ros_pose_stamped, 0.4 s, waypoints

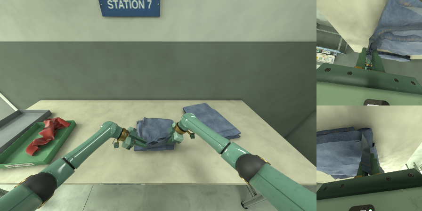R 525 -61 872, 0 47 -88, -100 0 0, 7. L 490 82 899, 0 -80 -61, 100 0 0, 16. Base. Head 0 37. Camera 133 0 1450, 80 0 -60, 0 -100 0
right_pose: {position: {x: 0.5252, y: -0.0606, z: 0.8719}, orientation: {x: -0.686, y: 0.686, z: 0.171, w: 0.171}}
right_gripper: {position: 0.0072}
left_pose: {position: {x: 0.4900, y: 0.0816, z: 0.8986}, orientation: {x: 0.631, y: 0.636, z: -0.315, w: 0.313}}
left_gripper: {position: 0.0163}
base: {forward: 0.0000, left: 0.0000, turn_left: 0.000}
head: {pan: 0.001, tilt: 0.649}

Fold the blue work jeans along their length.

right_pose: {position: {x: 0.5253, y: -0.0606, z: 0.8720}, orientation: {x: -0.686, y: 0.686, z: 0.172, w: 0.171}}
right_gripper: {position: 0.0049}
left_pose: {position: {x: 0.4874, y: 0.0847, z: 0.9014}, orientation: {x: 0.613, y: 0.614, z: -0.350, w: 0.352}}
base: {forward: 0.0001, left: 0.0000, turn_left: 0.000}
head: {pan: 0.000, tilt: 0.651}
